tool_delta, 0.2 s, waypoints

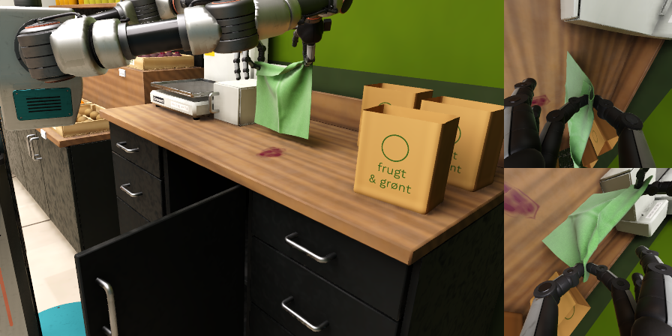R 168 104 1263, 4 81 59, -13 -58 80, 0, tips 0 -13 146, 23 77 145, 0 4 148, -23 78 145. L 24 141 1432, 42 90 15, 65 -41 64, 0, tips 0 13 146, 23 -82 143, 0 -3 148, -23 -82 143. Base. Camera 1264, 1 34 94, 100 -2 0

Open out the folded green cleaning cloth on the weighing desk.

R500499499499500505500t500513494i500500500m500479489r500500500 L500500500t500492497i500501500m500512494r500501500 B499500500
